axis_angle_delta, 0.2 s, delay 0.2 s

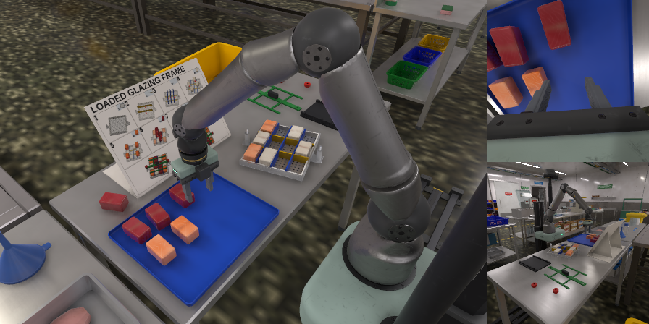R 492 130 99, 0 -1 -100, -21 -98 1, 55. Base. Camera -8 547 749, 48 -58 -65, -78 -63 -1

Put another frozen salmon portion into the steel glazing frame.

position: -1.0 6.7 -1.8; rotation: 0.03 0.03 1.00 9.2
